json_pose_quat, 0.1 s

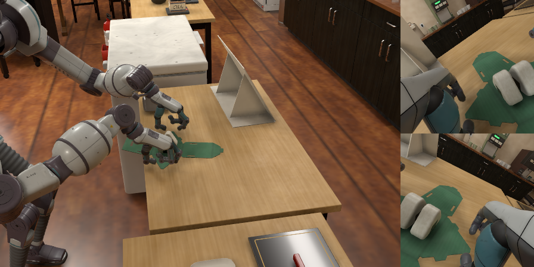R 720 -70 774, 4 7 -100, 100 5 4, 27, tips 24 26 133, 25 91 135, 9 54 93. L 705 173 775, 4 -7 -100, -100 -6 -3, 27, tips 24 -25 133, 25 -90 135, 9 -55 93. Base. Camera 1062 -1297 1674, -14 84 -52, 99 15 -3
{"right": {"position": [0.720, -0.070, 0.774], "rotation": [0.012, -0.686, -0.726, -0.039], "gripper": 0.027, "thumb": [0.024, 0.026, 0.133], "index": [0.025, 0.091, 0.135], "middle": [0.009, 0.054, 0.093]}, "left": {"position": [0.705, 0.173, 0.775], "rotation": [0.013, 0.727, -0.685, 0.039], "gripper": 0.027, "thumb": [0.024, -0.025, 0.133], "index": [0.025, -0.090, 0.135], "middle": [0.009, -0.055, 0.093]}, "base": [0.000, 0.000, 0.000]}

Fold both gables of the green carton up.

{"right": {"position": [0.718, -0.070, 0.762], "rotation": [0.012, -0.686, -0.726, -0.038]}, "left": {"position": [0.706, 0.173, 0.762], "index": [0.024, -0.091, 0.135]}}
